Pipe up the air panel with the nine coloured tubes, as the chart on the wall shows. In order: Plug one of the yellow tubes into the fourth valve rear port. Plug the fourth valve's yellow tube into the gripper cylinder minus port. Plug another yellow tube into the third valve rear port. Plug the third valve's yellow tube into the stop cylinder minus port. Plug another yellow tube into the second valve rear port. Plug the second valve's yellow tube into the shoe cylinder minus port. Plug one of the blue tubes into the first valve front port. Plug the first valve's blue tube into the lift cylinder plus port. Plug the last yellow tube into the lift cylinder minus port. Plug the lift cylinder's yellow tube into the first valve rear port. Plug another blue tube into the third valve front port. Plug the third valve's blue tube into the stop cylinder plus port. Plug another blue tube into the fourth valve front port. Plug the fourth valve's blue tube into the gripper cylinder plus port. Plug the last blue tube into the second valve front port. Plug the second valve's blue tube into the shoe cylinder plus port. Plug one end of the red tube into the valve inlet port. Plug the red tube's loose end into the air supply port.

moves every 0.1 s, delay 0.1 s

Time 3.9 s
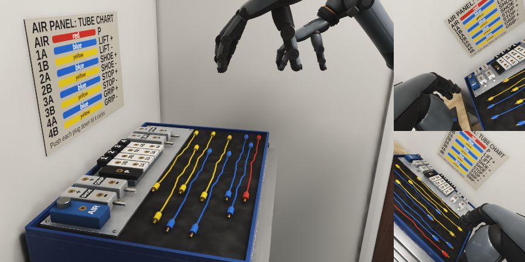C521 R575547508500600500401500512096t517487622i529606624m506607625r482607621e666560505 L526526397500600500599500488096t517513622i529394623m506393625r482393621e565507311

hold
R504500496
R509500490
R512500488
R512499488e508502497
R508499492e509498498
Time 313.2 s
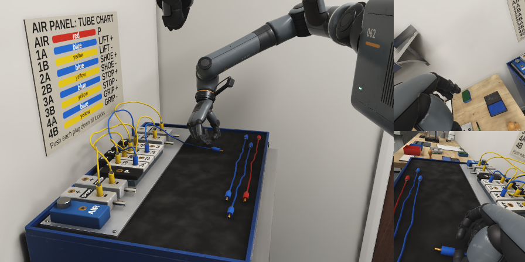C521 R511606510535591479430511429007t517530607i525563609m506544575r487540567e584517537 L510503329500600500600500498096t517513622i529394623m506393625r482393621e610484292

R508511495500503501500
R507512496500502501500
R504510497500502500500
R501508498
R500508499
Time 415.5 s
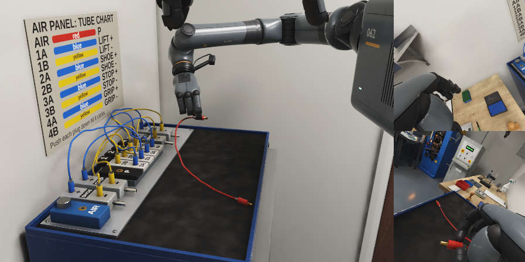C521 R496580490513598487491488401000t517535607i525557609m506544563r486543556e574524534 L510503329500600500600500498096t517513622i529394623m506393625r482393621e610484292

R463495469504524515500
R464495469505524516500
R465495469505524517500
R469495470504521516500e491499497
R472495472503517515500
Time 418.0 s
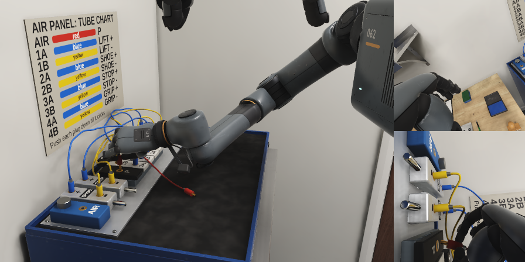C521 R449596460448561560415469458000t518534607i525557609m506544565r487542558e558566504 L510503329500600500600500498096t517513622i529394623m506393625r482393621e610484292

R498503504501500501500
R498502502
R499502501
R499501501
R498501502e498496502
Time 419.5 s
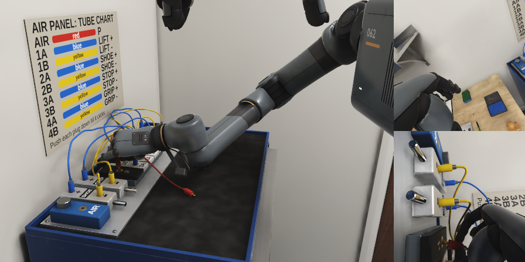C521 R447598462448559562415468459000t517535607i525557609m506545563r486543556e557565504 L510503329500600500600500498096t517513622i529394623m506393625r482393621e610484292

R502501493t502505498i499494497
R502501494t502507497i499493496
R502502495t502508497i500492496
R501504497t502509496i499491495
R500506499t502510496i499490495
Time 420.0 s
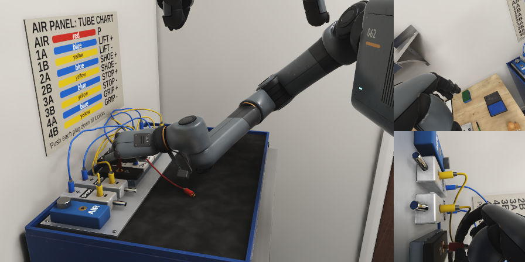C521 R449598460448559562415468458000t516534607i525557609m506545563r486543556e557566503 L510503329500600500600500498096t517513622i529394623m506393625r482393621e610484292

Rt503511495i499490494
R500504500
hold
hold
hold
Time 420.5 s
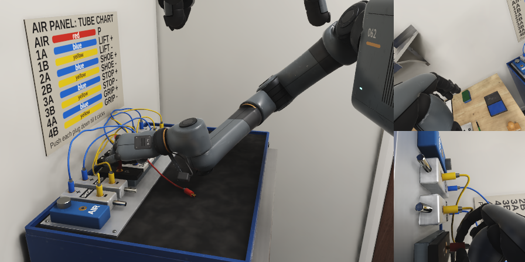C521 R449599459448559561415468458000t514535607i525557609m506545563r486543556e557566503 L510503329500600500600500498096t517513622i529394623m506393625r482393621e610484292

R500501500t504509496m500500501r500500501
R500500500t504505498i500496497m500499505r500498504
R500499500t503499500i500502499m500498508r500497507
R500499500499500499500t503496500i501505499m500497509r500496508
R500498501497500498500m500500507r500499507
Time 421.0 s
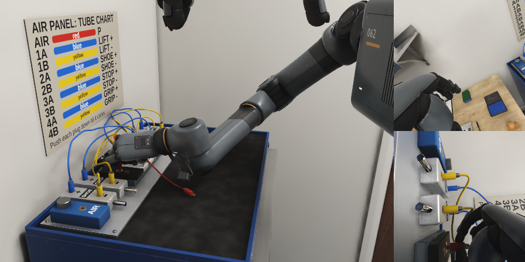C521 R449599459448559561415468458000t515534607i525557609m506544567r487541560e557566503 L510503329500600500600500498096t517513622i529394623m506393625r482393621e610484292

R499496502494500497500i500504500
R498493502491499496500
R498491501488498495500
R498491502487498494500m500500501
R498492502489498494500i500499500
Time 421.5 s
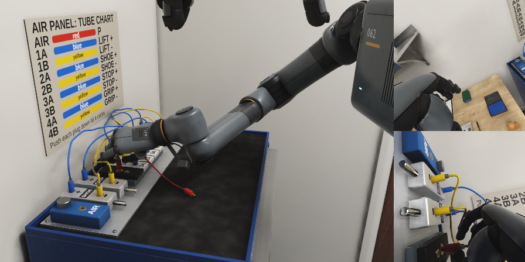C521 R448597460451568554414468461006t518531607i525562609m506544574r487540567e558565505 L510503329500600500600500498096t517513622i529394623m506393625r482393621e610484292

R499494501491499496500
R499495501494500497500
R500498501497500498500
hold
R500500500
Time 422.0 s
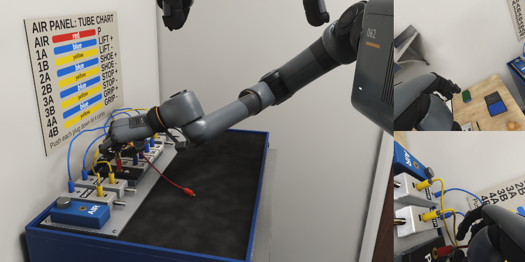C521 R448594460456581540412469465006t518531607i525561609m506544575r487540567e559563508 L510503329500600500600500498096t517513622i529394623m506393625r482393621e610484292

hold
Rt500502500i500498500
R499501500t500505500i500496500
R499503501i500496500
R500503501499499500500i500495500
R500502500t500498500i500495500
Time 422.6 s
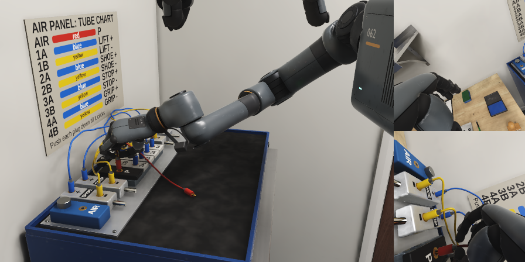C521 R448595460456581540412469465000t517535607i525558609m506544575r487540567e559563508 L510503329500600500600500498096t517513622i529394623m506393625r482393621e610484292

R500502500500500500500i500495500
Ri500495500
Rt500500501i500500501
Rt500505499i500498499m500500499r500500499
R500502500t501507498i500496497m500500497r500500498
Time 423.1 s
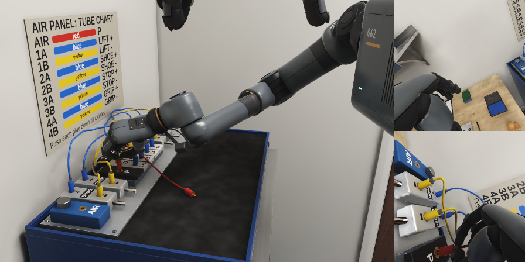C521 R448595460456581539412469464000t517533608i524553609m506544575r487540567e559564508 L510503329500600500600500498096t517513622i529394623m506393625r482393621e610484292

Rt501507498i500495497r500500497
R500504500t501507498i499494497m500500497r500500497
R500507500t501508497m500500497r500500497e500499501
R500510501i499493496m500500497r500500497
R499512502t503508496i499492496m500500497
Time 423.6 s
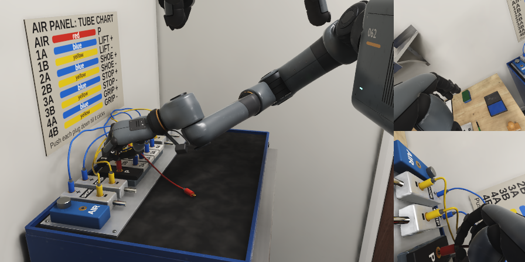C521 R448596460455581539412469464000t515535607i524553608m506544571r487540563e559563508 L510503329500600500600500498096t517513622i529394623m506393625r482393621e610484292

R499514502t503509496i499492496m500500497r500501498
R499516503
R499518503t504510496i499491496m500500497r500501498
R500516504
R500516504
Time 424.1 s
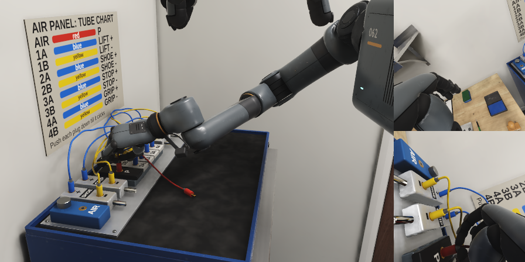C521 R447598460455580539412468464000t514536606i524552607m506544567r487541560e559564507 L510503329499600500600501498096t517513622i529394623m506393625r482393621e610484292

Rt505511495i499490495m500500499r500501498
hold
Ri499489495m500501498r500501498
hold
R500512504
R500508504
